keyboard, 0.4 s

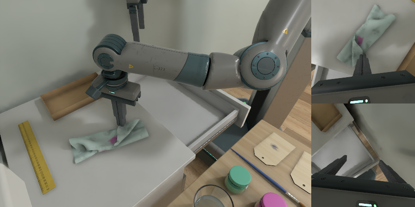R -87 358 830, 0 100 0, 11 0 99, 128. L -134 484 421, -7 100 2, -94 -8 33, 1. Camera 1268, -3 69 72, 100 4 0

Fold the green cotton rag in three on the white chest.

R> w1 L> d5 r8 s1 i1 j4 x1
